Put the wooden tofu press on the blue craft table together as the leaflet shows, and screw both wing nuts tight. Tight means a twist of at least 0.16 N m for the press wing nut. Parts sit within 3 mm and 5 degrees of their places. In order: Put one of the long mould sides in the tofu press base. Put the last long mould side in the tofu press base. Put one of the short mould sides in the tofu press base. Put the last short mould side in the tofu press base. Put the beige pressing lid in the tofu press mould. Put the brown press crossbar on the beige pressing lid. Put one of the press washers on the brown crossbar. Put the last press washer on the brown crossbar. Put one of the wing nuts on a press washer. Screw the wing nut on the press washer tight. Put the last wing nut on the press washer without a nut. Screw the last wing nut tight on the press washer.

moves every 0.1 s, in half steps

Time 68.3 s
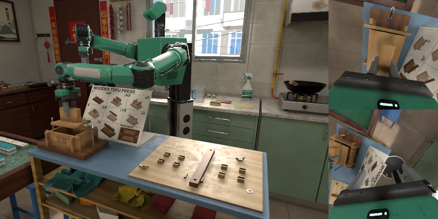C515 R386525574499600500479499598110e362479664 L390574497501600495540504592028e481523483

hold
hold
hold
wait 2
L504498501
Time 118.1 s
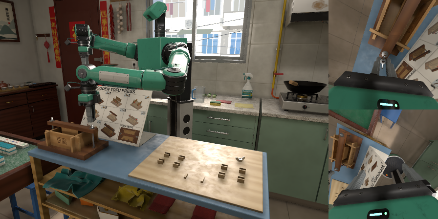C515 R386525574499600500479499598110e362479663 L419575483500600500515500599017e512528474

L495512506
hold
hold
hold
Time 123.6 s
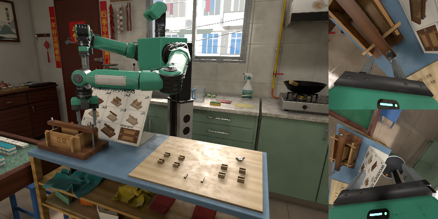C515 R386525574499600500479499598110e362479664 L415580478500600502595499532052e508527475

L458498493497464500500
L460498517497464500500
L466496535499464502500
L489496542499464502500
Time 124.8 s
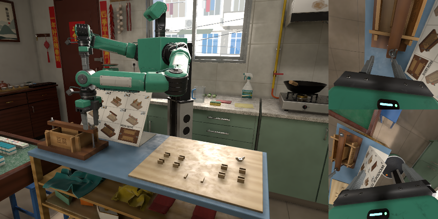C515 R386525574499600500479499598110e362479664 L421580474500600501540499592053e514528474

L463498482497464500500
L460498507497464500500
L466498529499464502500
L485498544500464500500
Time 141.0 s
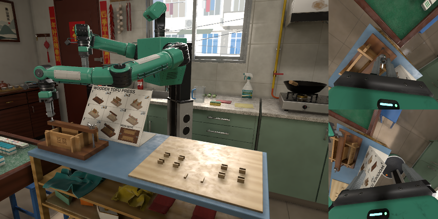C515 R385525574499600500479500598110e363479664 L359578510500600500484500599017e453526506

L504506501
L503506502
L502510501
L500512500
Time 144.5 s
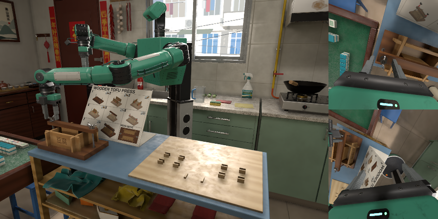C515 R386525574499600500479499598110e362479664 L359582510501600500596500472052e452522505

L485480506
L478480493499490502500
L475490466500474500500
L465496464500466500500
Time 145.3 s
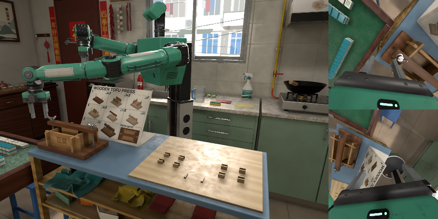C515 R385525574499600500479500598110e362479663 L346579508500600500600500509053e439517522

L515500544499464502500
L537500528499464502500
L556498502500462500500
L558498476503462500500
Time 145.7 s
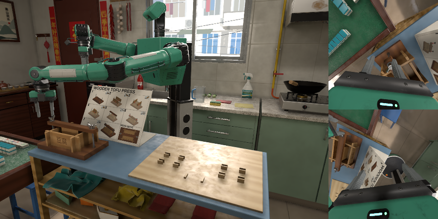C515 R385525574499600500479500598110e362479664 L352579513499600499593501536051e446520512

L548500459503464500500
L527502448501464498500
L503502440500464500500
L480500453498464499500
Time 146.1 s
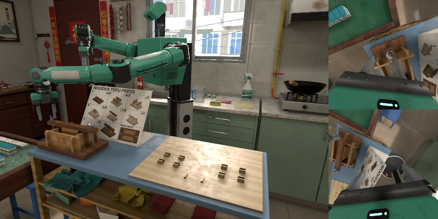C515 R386525574499600500479500598110e363479664 L357580502500600500580500560053e451521506

L464496478498464499500
L460494507500464500500
L464496525499464502500
L484496538499464502500
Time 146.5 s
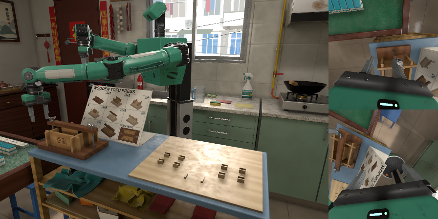C515 R385525574499600500479499598110e362479663 L349580501500600500561499579052e441518519

L512496547499464502500
L542498534499464502500
L560498513500464500500
L569498492501462498500
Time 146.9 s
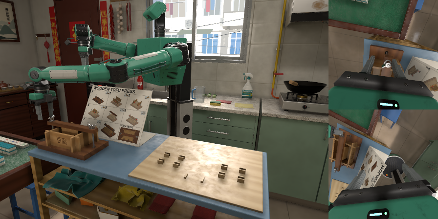C515 R386525574499600500479500598110e362479664 L355580507500600499537501593052e449521508

L566498479501464498500
L546498465500464500500
L519500452500464500500
L491498456500464500500
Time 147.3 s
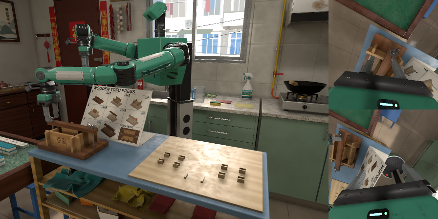C515 R386525574499600500479500598110e362479664 L364580501500600500511500599053e458523499

L468498473500462500500
L459496502500464500500
L460496520500464500500
L475498536499464502500
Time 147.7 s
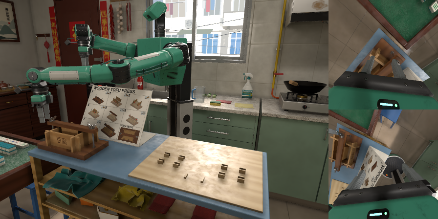C515 R386525574499600500479499598110e362479663 L357580498501600500483500599052e450521508

L500500553499464502500
L527500550499464502500e520526483
L548498539500462500500
L560498520500462500500
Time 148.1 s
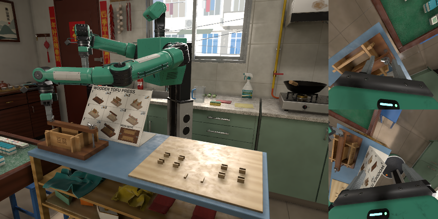C515 R385525574499600500479500598110e362479664 L361580508500600499456501590052e454525504

L562496501502464501500
L547498478503464500500
L520498460501464498500
L496500455500464497500
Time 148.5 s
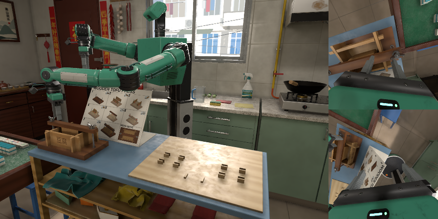C515 R386525574499600500479500598110e363479664 L369580505500600500434500575053e462527497

L479500462500464500500
L467500480500462500500
L457498508500462500500
L469496534497464500500
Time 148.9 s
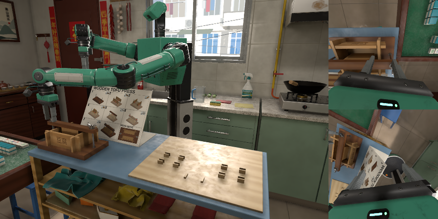C515 R386525574499600501479499598110e362480663 L363580500501600501416500554052e456526502

L494496555497464500500
L502500551499474502500
L492506531
L485508516500498500500
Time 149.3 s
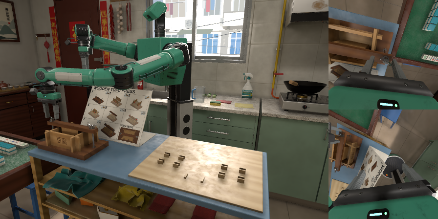C515 R386525574499600500479499598110e362479664 L361581509500600500407500537052e454527505

hold
hold
hold
hold
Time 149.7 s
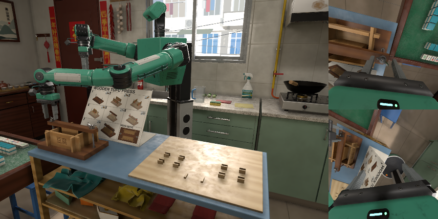C515 R385525574499600500479500598110e363479664 L359581510501600500407501537052e452527506

hold
hold
L504498501
hold
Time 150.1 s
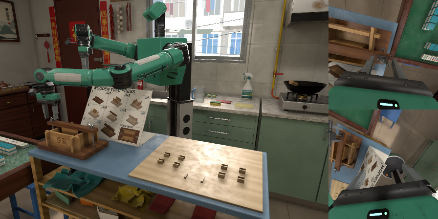C515 R385525574499600500479500598110e363479664 L359581510501600500407501537052e453527506

hold
hold
L503502502
L503506502500500500460
L503506502500500500460
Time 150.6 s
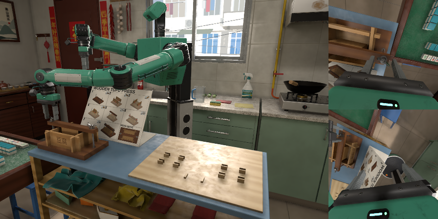C515 R386525574499600500479500598110e362479664 L359582510501600500407501537052e453527506

L503502502500500500460
hold
hold
L502496501502500501460
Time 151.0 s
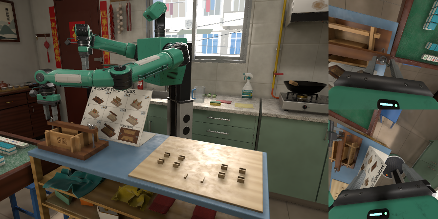C515 R386525574499600500479500598110e362479664 L360583510501600499407501537028e453528506

L502496504502500501472
hold
L504496501500506500500
L504498501500540500500
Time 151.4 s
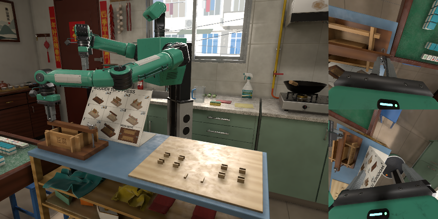C515 R385525574499600500479500598110e362479664 L359583510500600500408500539016e453528506

L506498502500574500500
L506498502500590500500
L506498502500594500500
L506500502500594500500
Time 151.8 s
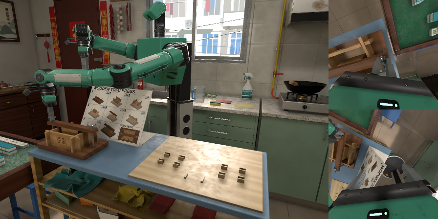C515 R385525574499600500479500598110e362479664 L359583510500600500446500584016e453526505

L506500502498594499500
L506500502498596499500
L507500500500592500500
L509500502500572500500
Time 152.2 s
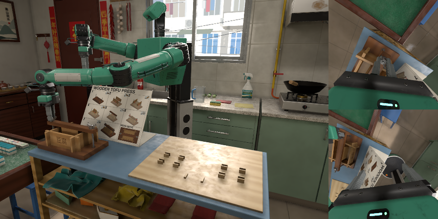C515 R385525574499600500479500598110e362479664 L359583510499600500512500599016e453524505

L509500502500548500500
L507500500500530497500
L507500500500518497500
L506500502500512497500
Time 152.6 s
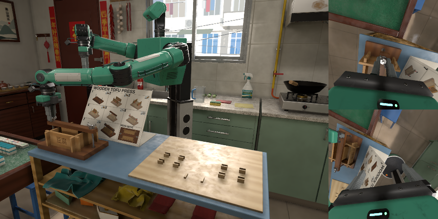C515 R385525574499600500479500598110e363479664 L359583510499600500536501593017e453524504

L506500502501510498500
L506500502500512500500
L506500502500512500500
L507500500500512497500
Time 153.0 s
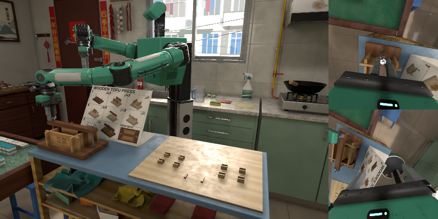C515 R385525574499600500479500598110e363479664 L359583510499600500542500591017e453524504

L507500500500512497500
L504498501500498500500
hold
hold
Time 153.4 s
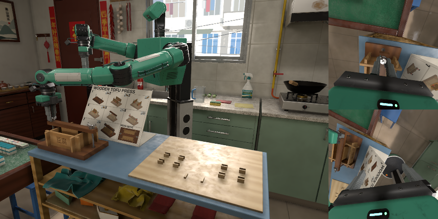C515 R386525574499600500479500598110e363479664 L359583510499600500542500591017e453524504

hold
hold
L503498502500500500535
hold
hold
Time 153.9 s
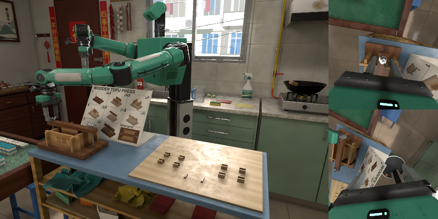C515 R386525574499600500479500598110e363479664 L359583511500600500542500591050e453524504

hold
L502494501
L503482500
L506468502
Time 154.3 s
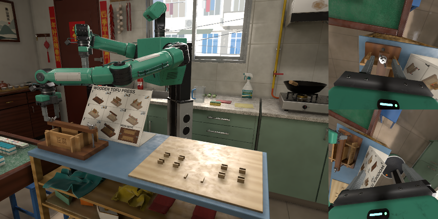C515 R385525574499600500479500598110e363479664 L359582510500600500542500591052e453523504

L512446501
L524430501
L552430497
L579442494
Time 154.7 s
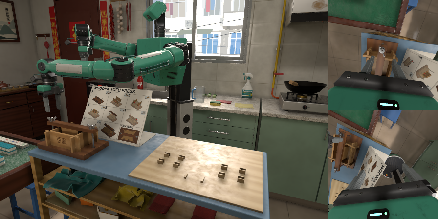C515 R385525574499600500479500598110e362479664 L365569510499600500542501591052e458518498

L591450488
L588452489
L584454491
L576458492
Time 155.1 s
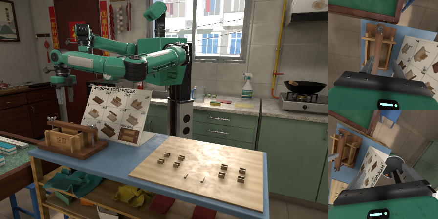C515 R386525574499600500479499598110e363480664 L383559508499600500542501591052e474515486

L558470493
L535480496
L516490499
hold
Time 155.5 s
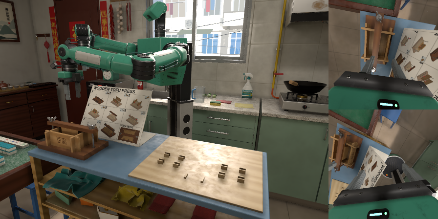C515 R386525574499600500479499598110e362480664 L392554506499600500542500591052e481514482

hold
hold
L503498502
hold
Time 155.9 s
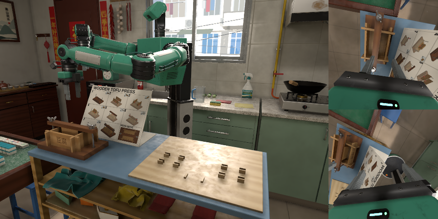C515 R386525574499600500479499598110e362480664 L392554506500600500542500591052e481514482

hold
L502498504
hold
hold
hold
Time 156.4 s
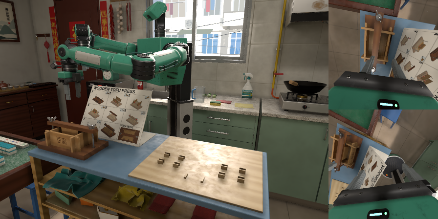C515 R386525574499600500479499598110e363480664 L392554506500600500542500591052e481514482

hold
hold
hold
hold
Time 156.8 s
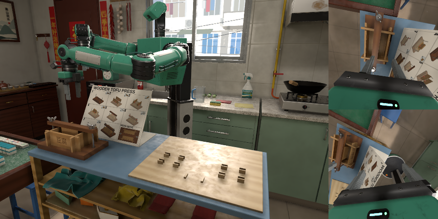C515 R386525574499600500479499598110e363480664 L392554506500600500542500591052e481514482

hold
hold
hold
hold
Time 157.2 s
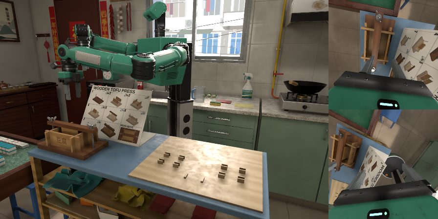C515 R386525574499600500479499598110e363480664 L392554506500600500542500591052e481514482

done
